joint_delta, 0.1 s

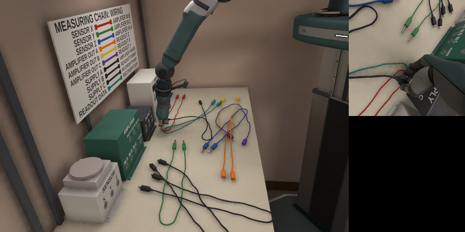R joints 34 83 63 23 -91, 540 -362 48, -20 -59 -78, 53 61 -59, 8, tips 11 34 123, 24 55 125, 5 60 125. Torso joints 848. Base. Camera 843 630 567, -30 -85 -44, -92 37 -9

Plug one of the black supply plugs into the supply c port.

R501476559467499492t507528488i497488496m500487494 B500500500
